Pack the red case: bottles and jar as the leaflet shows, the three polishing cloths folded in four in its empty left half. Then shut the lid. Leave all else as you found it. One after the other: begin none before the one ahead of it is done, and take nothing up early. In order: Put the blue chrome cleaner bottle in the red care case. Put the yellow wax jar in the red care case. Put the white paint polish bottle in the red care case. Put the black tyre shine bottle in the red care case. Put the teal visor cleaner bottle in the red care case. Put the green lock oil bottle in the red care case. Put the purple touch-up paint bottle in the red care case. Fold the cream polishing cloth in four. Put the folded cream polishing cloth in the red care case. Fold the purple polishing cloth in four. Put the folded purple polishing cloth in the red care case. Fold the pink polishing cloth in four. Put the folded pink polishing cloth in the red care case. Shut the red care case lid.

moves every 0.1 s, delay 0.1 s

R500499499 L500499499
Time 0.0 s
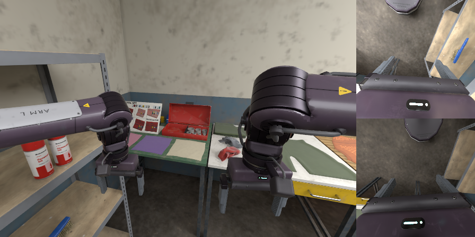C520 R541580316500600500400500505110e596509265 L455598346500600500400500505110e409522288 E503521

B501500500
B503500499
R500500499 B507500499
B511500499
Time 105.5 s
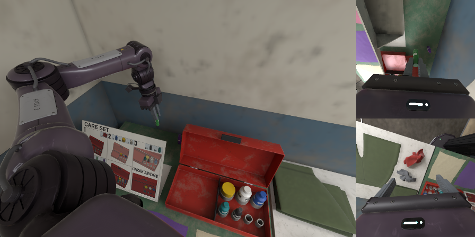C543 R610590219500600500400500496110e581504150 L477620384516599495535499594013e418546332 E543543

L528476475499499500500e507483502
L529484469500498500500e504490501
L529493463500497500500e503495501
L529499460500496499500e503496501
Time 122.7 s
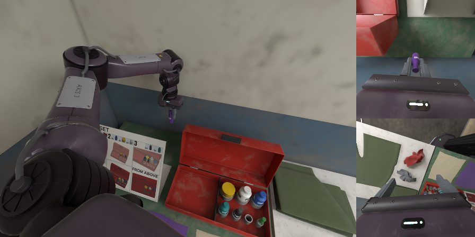C543 R609590219500600500400500496110e580504150 L491630395500600501409500540020e442542343 E543543

L507463468499513500500
L510474466500514500500e493487495
L514486462500514500500e496487496
L516495459499515500500
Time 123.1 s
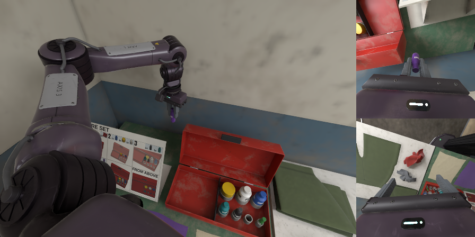C543 R610590219500600500400500496110e580504150 L495616381501600501419500558020e435537340 E543543

L517500458499515500500
L517502458500515500500
L518502458500516500500e508493501
L517502458499516500500e512488501
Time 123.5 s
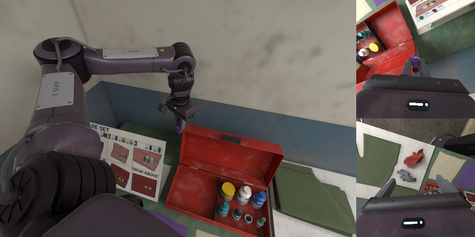C543 R610591219500600500400500496110e580504150 L503617363500600501434499575020e433536340 E543543

L518502458499515500500e513489502
L521504460500514500500e519491504
L525506462500514500500e526492506
L532508465499512499500e535493507
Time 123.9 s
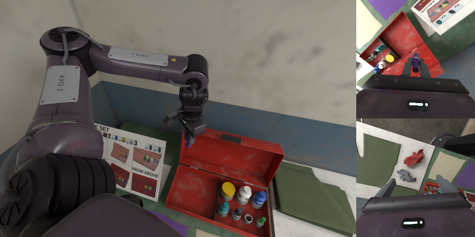C543 R610590219500600500400500496110e580504151 L512618345500600501453499588020e439532341 E543543

L536511468499510499500e543494506
L538512470500510500500
L538512470500510500500
L538512469500510499500
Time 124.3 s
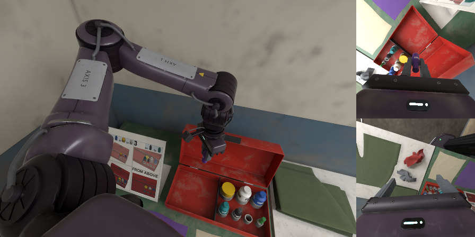C543 R609591219500600500400500496110e580504150 L528623332499600500468499595020e457529343 E543543

L538512469500510499500e548501496
L537512469500509499500e549502492
L537512470500509499500e548505489
L537512470500510499500e547507486
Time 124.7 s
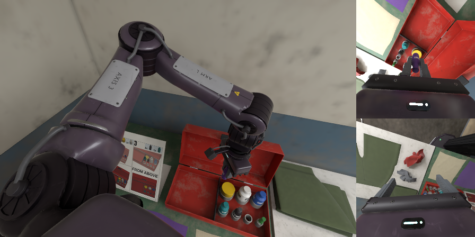C543 R609591219500600500400500496110e580504150 L545629318500600501483500598020e478530341 E543543

L537511470500510500500e546508483
L537512470500510500500e544509480
L536514471500510499500e540515480
L529520477500508499500
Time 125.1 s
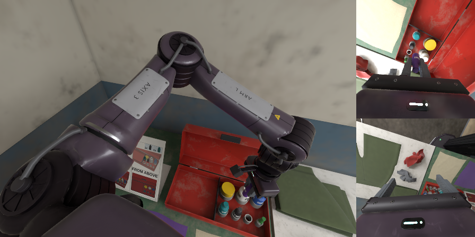C543 R609590219500600500400500496110e580504151 L562635305500600500498500600020e499533334 E543543

L520529484500505499500
L511539491
L505546497
L502549500
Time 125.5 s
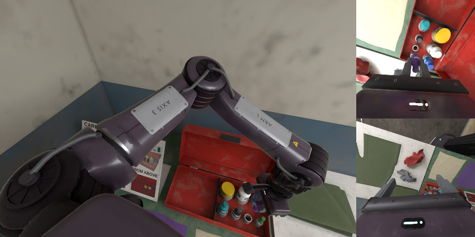C543 R609590219500600500400500496110e579504151 L570650299500600500505500600020e511543327 E543543

L502547499e513529489
L501538499
L500527499
L499514500
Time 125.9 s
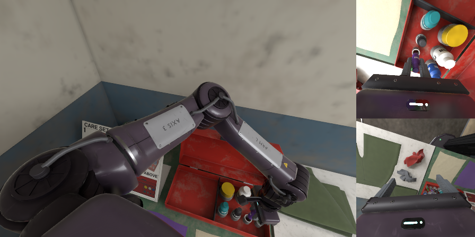C543 R609591219500600500400500496110e580504151 L572669298500600500504500600020e515556323 E543543

hold
hold
L498499500
hold
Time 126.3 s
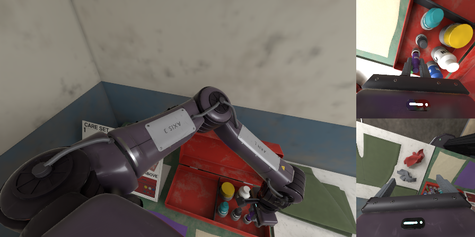C543 R609591219500600500400500496110e580504151 L572672298501600500504500600020e516558323 E543543

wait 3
L498499501
L498500502
hold
hold
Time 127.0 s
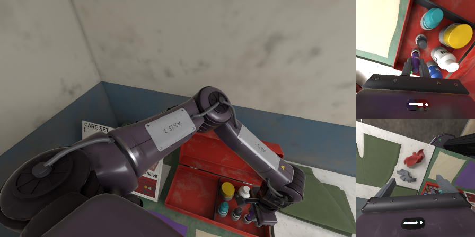C543 R609591219500600500400500496110e580504151 L572672299501600500504500600020e516558323 E543543

hold
L498500500
L498502500499501501500
L498504500
L499505500
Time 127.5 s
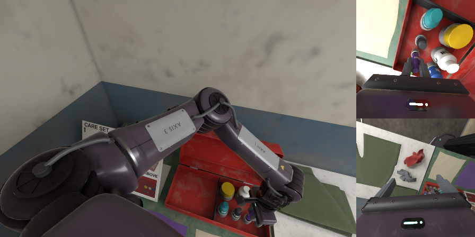C543 R609591219500600500400500496110e580504151 L572673299500600500505500600020e516559323 E543543

L499505499
L499505500
L498505500
L498505500
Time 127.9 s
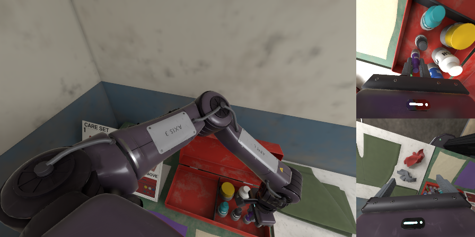C543 R609591219500600500400500496110e580504151 L572675299500600499505501600020e516561322 E543543

L498505500
L498505500
L498504500
L498504500
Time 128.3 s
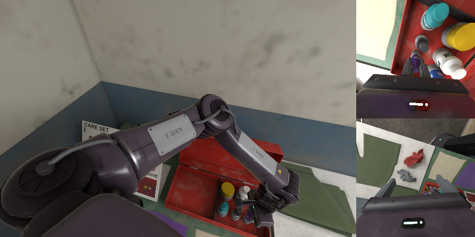C543 R609591219500600500400500496110e580504151 L571678299500600499505501600020e516563321 E543543

L498505500
L498505500
L498505500
L498505500
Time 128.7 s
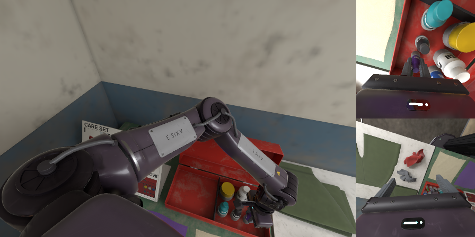C543 R609591219500600500400500496110e580504151 L571680299500600499505501600020e517564321 E543543

L498504500
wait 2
L498500500500500500515
L498500500500500500514
hold
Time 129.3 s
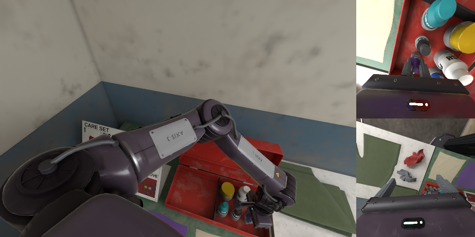C543 R609591219500600500400500496110e580504151 L572682299500600500505500600020e517565320 E543543

hold
hold
hold
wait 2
L499490500
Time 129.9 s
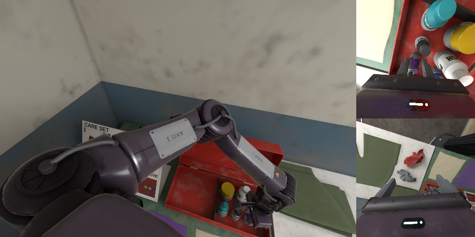C543 R609591219500600500400500496110e580504151 L571682299500600500505500600034e517566320 E543543

L499480500e501485503
L499470501
L497464500500500500504
L494462500
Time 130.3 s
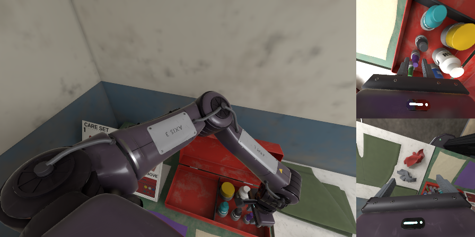C543 R609591219500600500400500496110e579504151 L571674299500600500505500600034e516559322 E543543

L489463501500500500513
L481467501e485476514
L475471502500501500505
L471479502500504501500
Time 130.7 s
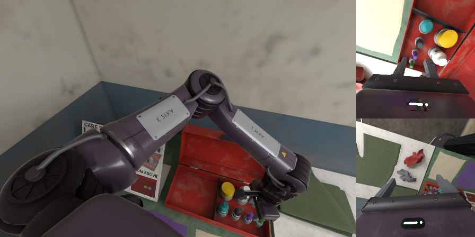C543 R609591219500600500400500496110e579504151 L567658299500600500505500600047e511549328 E543543

L469487501500507501500
L468494501500510500500
L467498502500513500505
L466500502500514500500e481490510
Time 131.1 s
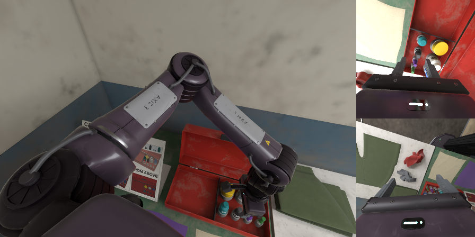C543 R609590219500600500400500496110e580504151 L554651300500600500515500599052e502543334 E543543

L465500502500514500500
L466500501500514500500
L467500501500513500503
L473500501500510500500
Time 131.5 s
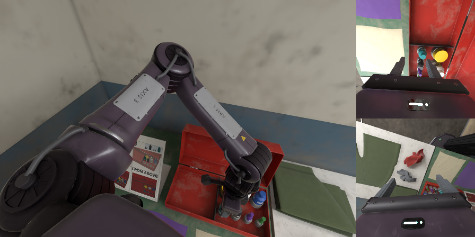C543 R609590219500600500400500496110e580504151 L540651300500600500536500593057e493539339 E543543

L480500501500507500500
L489500500500504501500
L496500500
L499500500
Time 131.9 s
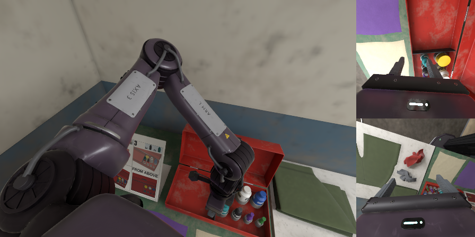C543 R609590219500600500400500496110e580504151 L532651301500600500547500588060e487538341 E543543

hold
B499499500
B494494500
B484485500
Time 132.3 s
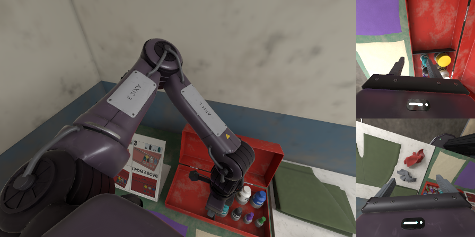C543 R609590219500600500400500496110e580504150 L531651301500600500547500588060e487538341 E543543

B473476501
B464468501
B459463500
B458462500
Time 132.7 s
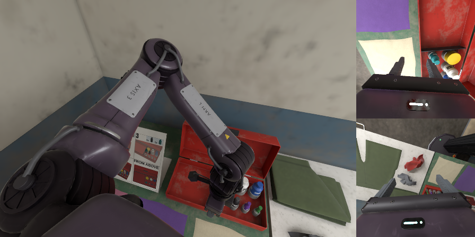C543 R609590218500600500400500496110e579504147 L531651299500600500547501588060e487538338 E543543

B461465500
B467471501
B477480501
B489490500
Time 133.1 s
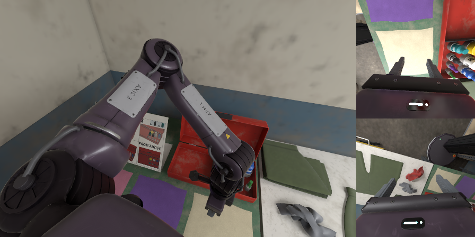C542 R609591220500600501400500496110e580504154 L531651302499600501547500588060e487538343 E543543

B496496506
B495495521
B490491538
B487488548
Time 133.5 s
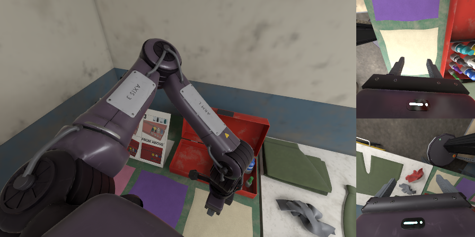C543 R609590220500600500400500496110e580503151 L531652301499600500547500588060e487538340 E543543

B486487547
B489490536
B494495519
hold
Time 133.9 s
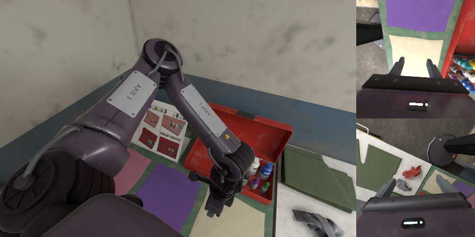C542 R609590219500600501400500496110e580504151 L531651301500600500547500588060e488538342 E543543

hold
hold
hold
hold
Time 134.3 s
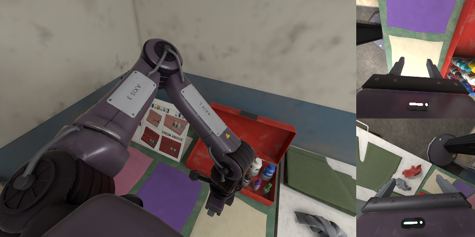C543 R609590219500600500400500496110e580503150 L531652301499600500547501588060e487538340 E543543

hold
hold
hold
hold
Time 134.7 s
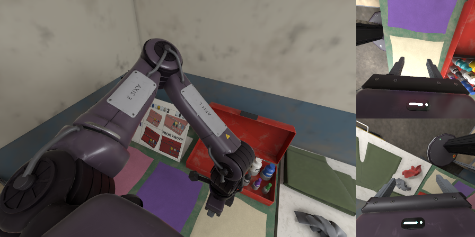C543 R609590219500600500400500496110e580504151 L531651301500600500547500588060e488538341 E543543

hold
E486505
E459514
E429524
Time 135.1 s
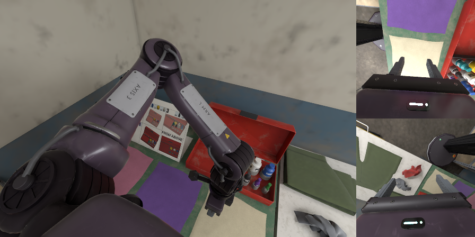C543 R609590220500600500400500495110e581503151 L530651301499600500546500589060e486538341 E542543

E412529
E416528
E441520
hold
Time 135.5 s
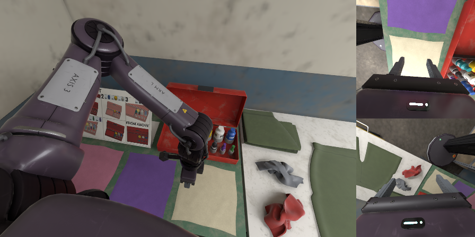C549 R607588258500600500407500463110e602501184 L506649309500600500515500599060e451536332 E523549

hold
hold
hold
hold
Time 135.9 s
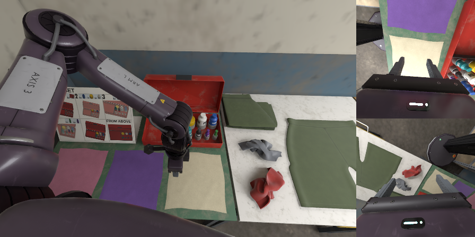C551 R604588270500600500412500453110e607501195 L498649310500600500504500600060e441535327 E517552

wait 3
R499500499501500501500
R500502501502501502500
R501504502503502503500
R501507503504502504500e511515497
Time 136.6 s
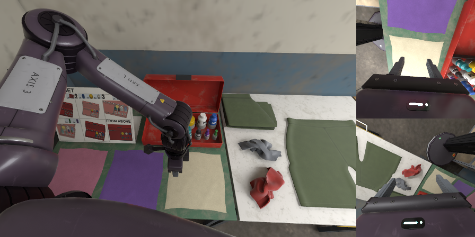C551 R604588270498600501412499453110e607502195 L498649310500600500504500600060e441535327 E517552

R501509504504502505500e514520496
R501511505505502506500e514522496
R500513507505502507500e515524496
R498516508506502508500e516530498
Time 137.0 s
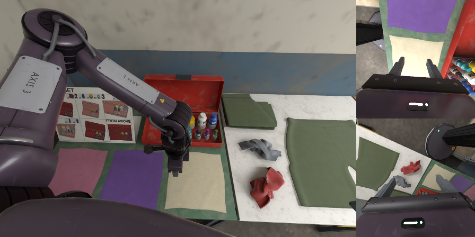C551 R605592272490599508410495456110e612510192 L498649310500600500504500600060e441535327 E517552

R495520510506502509500e517534499
R492522513505501509500e519538504
R488525515505499509500e518540509
R483528517505498509500e517543511
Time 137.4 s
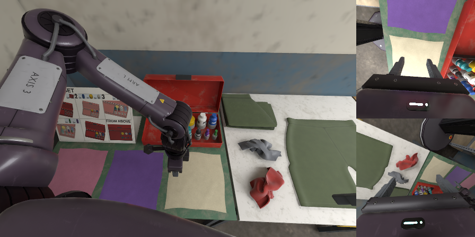C551 R603601278477596517411486458110e619524191 L498649310500600500504500600060e441535327 E517552

R477529518504497509500e516546515
R471529520503495509500e514545523
R465530521503493508500
R460530522502491506500e509542534
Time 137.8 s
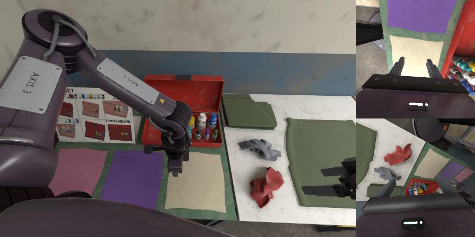C551 R596613285464591520415477453110e626543198 L497649310500600500504500600060e440535327 E517552

R457528522502489504500e506539540
R453527520501487503500e502534544
R451526517501486501500e499528548
R451524515501484499500e496521550
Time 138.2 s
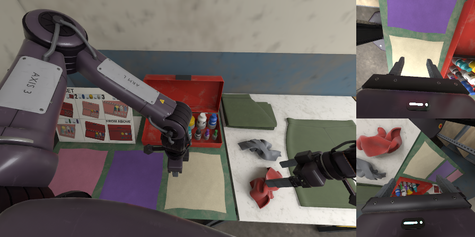C551 R576628296452587515427471438110e628560214 L497649310499600500504500600060e440535327 E517552

R453522512501483497500e492517552
R456521508501483495500e489511551
R461520505502483493500e486506550
R467519504503482491500e483502549
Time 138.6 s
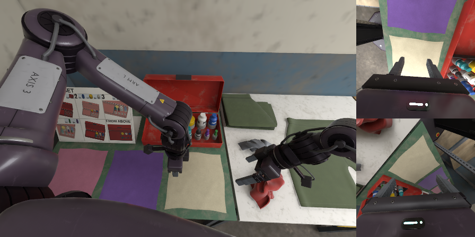C551 R555638301453588503444474421110e625567236 L498649309500600500504500600060e441535326 E517552

R473518503503482489500e481498547
R479517502503483489500e480494543
R485515502503484488500e480490539
R491513503504485488500e479489535
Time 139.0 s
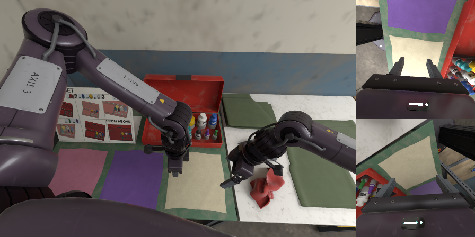C551 R543647303467594496465484408110e618566256 L498649309500600500504500600060e441535326 E517552

R495511503504486488500e480489530
R498510503504488489500e481488526
R501508504503490490500e483487522
R503506504503491491500e484491518
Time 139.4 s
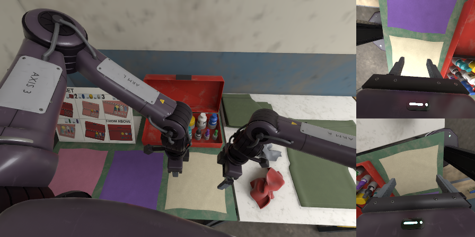C551 R541652305486599496484494402110e610561269 L498649309500600500504500600060e441535326 E517552

R504504504503493492500e487491514
R503502503502495494500e489493511
R502501502502496496500
R502501500501498497500
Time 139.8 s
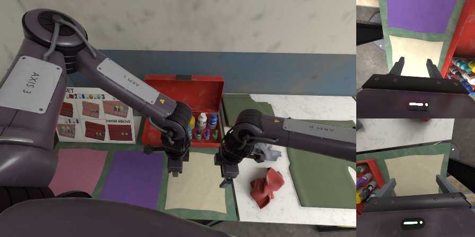C551 R543655307498600499494499400110e604557275 L498649309500600500504500600060e441535326 E517552

hold
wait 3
R499499499
hold
hold
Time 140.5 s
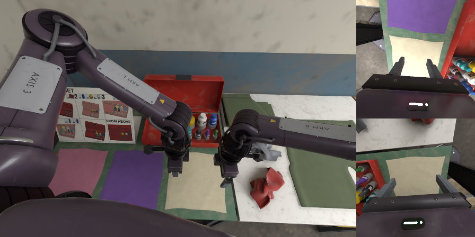C551 R543655307500600500496500400110e603557276 L498649309500600500504500600060e441535326 E517552

R499500499500500500495 L500500499
R499504499 L500505499
R500510499500500500486 L500512499500500500504e502514502
R500516499 L501520500e501524503
R499521499500500500477 L501525501500501500500e498530503
